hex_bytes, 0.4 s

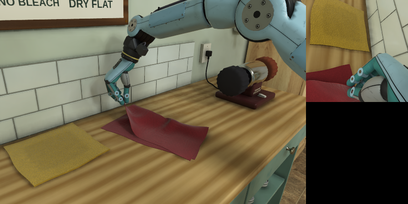R -94 307 737, 20 98 4, -95 20 -23, 0, tips 16 36 126, 26 49 125, 3 51 126, -13 47 122, -28 49 109. Camera 1285, 1 39 92, 100 -3 0

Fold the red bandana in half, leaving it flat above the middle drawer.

88F7C572C85D7FC800FFF800800800800800800800800800800800800800800800
